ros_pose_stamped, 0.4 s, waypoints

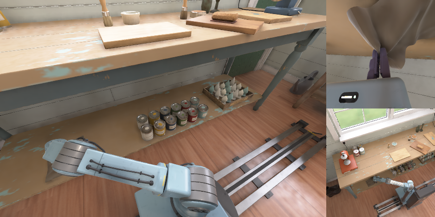R 590 449 284, 45 -24 -86, 11 97 -22, 3. Base. Camera 14 149 1015, 64 -31 -70, -43 -90 0
pose: {position: {x: 0.5901, y: 0.4487, z: 0.2840}, orientation: {x: 0.027, y: 0.964, z: -0.120, w: 0.236}}
gripper: {position: 0.0033}
base: {forward: 0.0000, left: 0.0000, turn_left: 0.000}

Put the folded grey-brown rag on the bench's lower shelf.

pose: {position: {x: 0.5971, y: 0.4308, z: 0.2758}, orientation: {x: 0.031, y: 0.966, z: -0.149, w: 0.208}}
gripper: {position: 0.0000}
base: {forward: 0.0000, left: 0.0001, turn_left: 0.000}
